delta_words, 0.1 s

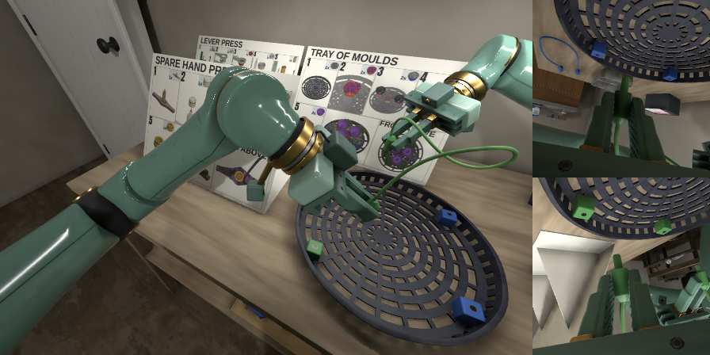R 257 223 358, -75 62 -25, 31 0 -95, 16. L 140 224 190, 77 61 -16, 20 0 98, 16. Base. Head 5 42. Camera 387, 0 67 74, 100 0 0

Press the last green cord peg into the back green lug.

R right 1 down 1 tipaway 0 close 16 L right 1 tipaway 0 close 15 B502511542
